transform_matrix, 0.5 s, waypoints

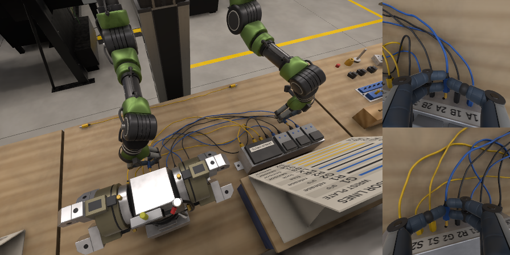R 553 -260 58, -2 20 -98, -3 98 20, 2, tips 0 -9 127, 12 9 130, -12 11 131. L 556 324 58, -4 -20 -98, 1 98 -20, 2, tips 0 9 127, 12 -8 131, -12 -10 131. Base. Camera 853 -192 691, -52 18 -84, 34 94 -1
right matrix: -0.999 -0.027 -0.018 0.553 -0.030 0.979 0.202 -0.260 0.012 0.203 -0.979 0.058; gripper: 0.002; thumb: 0.000 -0.009 0.127; index: 0.012 0.009 0.130; middle: -0.012 0.011 0.131
left matrix: -0.999 0.013 -0.039 0.556 0.020 0.980 -0.196 0.324 0.036 -0.196 -0.980 0.058; gripper: 0.002; thumb: 0.000 0.009 0.127; index: 0.012 -0.008 0.131; middle: -0.012 -0.010 0.131
base: 0.000 0.000 0.000

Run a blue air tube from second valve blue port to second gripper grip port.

right matrix: -0.997 -0.081 -0.013 0.574 -0.082 0.976 0.201 -0.261 -0.004 0.202 -0.979 0.034; gripper: 0.000; thumb: 0.000 0.000 0.122; index: 0.012 -0.001 0.123; middle: -0.012 -0.001 0.123
left matrix: -0.996 0.072 -0.044 0.577 0.079 0.978 -0.194 0.317 0.029 -0.197 -0.980 0.035; gripper: 0.000; thumb: 0.000 0.000 0.122; index: 0.012 0.002 0.124; middle: -0.012 0.002 0.123
